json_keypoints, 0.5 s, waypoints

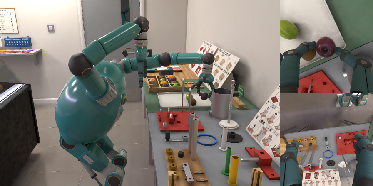R 288 -350 307, 0 0 -100, 0 100 0, 126, tips 0 -75 146, 12 74 147, -12 74 147. L 659 94 71, -3 2 -100, 87 -49 -4, 77, tips 0 28 143, 12 -30 149, -12 -103 128. Base. Camera 346 -1449 629, -6 94 -33, 100 5 -2
{"right": {"points": [287.8, -350.5, 427.4, 287.9, -423.5, 307.4, 287.8, -277.4, 307.4], "thumb": [0.0, -74.9, 145.6], "index": [11.5, 73.6, 146.7], "middle": [-11.5, 73.6, 146.7]}, "left": {"points": [662.9, 92.0, 191.3, 701.5, 70.2, 69.7, 616.8, 118.1, 73.2], "thumb": [0.0, 27.7, 143.3], "index": [11.5, -30.2, 148.7], "middle": [-11.5, -103.3, 127.9]}, "base": [0.0, 0.0, 0.000]}

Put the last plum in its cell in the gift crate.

{"right": {"points": [287.7, -350.4, 427.4, 287.8, -423.5, 307.4, 287.7, -277.4, 307.4]}, "left": {"points": [608.3, 171.2, 226.3, 640.5, 153.1, 104.9, 568.6, 193.7, 107.9], "thumb": [0.0, 23.7, 141.7], "index": [11.5, -23.5, 147.5]}, "base": [-0.1, 0.1, 0.000]}
